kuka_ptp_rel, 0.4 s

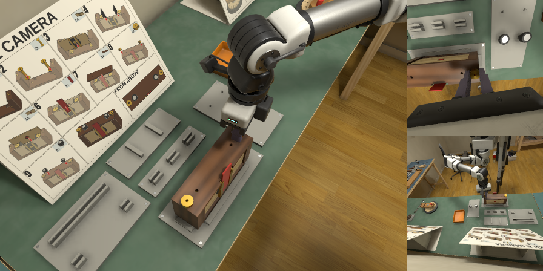R joints 41 109 -82 119 -69 87 51, 620 150 101, 0 0 -100, 47 -88 0, 20. Torso joints 555. Camera 381 416 636, 43 -31 -85, -58 -81 1

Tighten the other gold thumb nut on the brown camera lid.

PTP_REL {A1 -0.05, A2 -1.20, A3 0.51, A4 0.13, A5 -0.92, A6 0.88, A7 38.34}
GRIP(13.9)
SET_torso({t1 0.9})
